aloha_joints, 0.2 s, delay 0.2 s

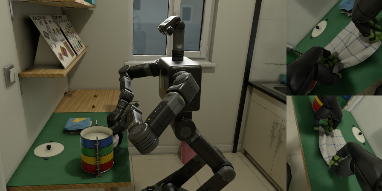R joints 72 45 -104 129 27 -56 60, 339 -66 36, 0 0 -100, 73 68 0, 0, tips 15 39 123, 19 51 125, 5 46 125, -12 47 122, -28 49 109. L joints 57 38 -91 128 17 -85 84, 355 78 26, -1 0 -100, -99 15 1, 32, tips 15 -24 124, 21 -70 125, 4 -71 125, -12 -70 122, -28 -73 109. Torso joints 279. Base. Camera 371 1274 700, -13 -94 -31, -99 13 3
[0.989, 0.670, -1.587, 2.240, 0.297, -1.477, 1.465, 0.33, 0.015, -0.024, 0.124, 0.021, -0.070, 0.125, 0.004, -0.071, 0.125, -0.012, -0.070, 0.122, -0.028, -0.073, 0.109, 1.250, 0.786, -1.813, 2.256, 0.477, -0.969, 1.039, 0.00, 0.015, 0.039, 0.123, 0.019, 0.051, 0.125, 0.005, 0.046, 0.125, -0.012, 0.047, 0.122, -0.028, 0.049, 0.109, 0.279, 0.000, 0.000, 0.000]

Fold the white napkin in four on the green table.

[0.976, 0.716, -1.599, 2.256, 0.279, -1.428, 1.444, 0.25, 0.015, -0.024, 0.124, 0.021, -0.069, 0.125, 0.004, -0.069, 0.125, -0.012, -0.070, 0.121, -0.027, -0.072, 0.109, 1.250, 0.786, -1.813, 2.256, 0.477, -0.969, 1.039, 0.00, 0.018, 0.061, 0.114, 0.020, 0.039, 0.119, 0.005, 0.040, 0.121, -0.012, 0.047, 0.122, -0.028, 0.049, 0.109, 0.279, 0.000, 0.000, 0.000]
